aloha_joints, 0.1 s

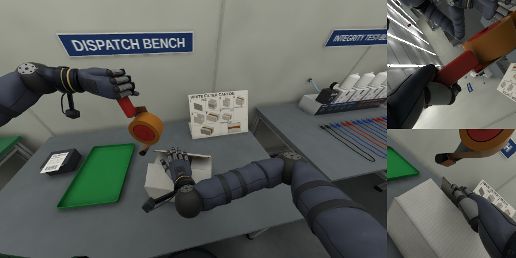R joints 69 8 -100 122 9 -92 91, 401 117 919, 31 13 -94, 86 38 34, 29, tips 55 104 74, 27 143 97, 4 153 102, -18 145 98, -39 122 86. L joints 89 81 -70 109 158 -49 -145, 510 237 1248, 83 -54 -15, 55 83 4, 0, tips 36 -61 104, 20 -34 73, 5 -33 71, -9 -30 67, -20 -29 65. Torso joints 694. Base. Head 7 41. Camera 134 12 1414, 75 9 -66, 12 -99 0
[1.556, 1.417, -1.230, 1.894, 2.756, -0.862, -2.527, 0.00, 0.036, -0.061, 0.104, 0.020, -0.034, 0.073, 0.005, -0.033, 0.071, -0.009, -0.030, 0.067, -0.020, -0.029, 0.065, 1.206, 0.137, -1.753, 2.133, 0.150, -1.609, 1.588, 0.31, 0.055, 0.104, 0.074, 0.027, 0.143, 0.097, 0.004, 0.153, 0.102, -0.018, 0.145, 0.098, -0.039, 0.122, 0.086, 0.694, 0.000, 0.000, 0.000, 0.120, 0.719]

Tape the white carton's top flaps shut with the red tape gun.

[1.609, 1.339, -1.253, 1.986, 2.605, -0.748, -2.357, 0.00, 0.034, -0.063, 0.103, 0.021, -0.045, 0.054, 0.004, -0.043, 0.058, -0.011, -0.041, 0.050, -0.024, -0.041, 0.046, 1.168, 0.130, -1.822, 2.106, 0.083, -1.591, 1.631, 0.30, 0.056, 0.104, 0.074, 0.027, 0.142, 0.097, 0.004, 0.153, 0.102, -0.018, 0.144, 0.098, -0.040, 0.123, 0.085, 0.695, 0.000, 0.000, 0.000, 0.120, 0.719]
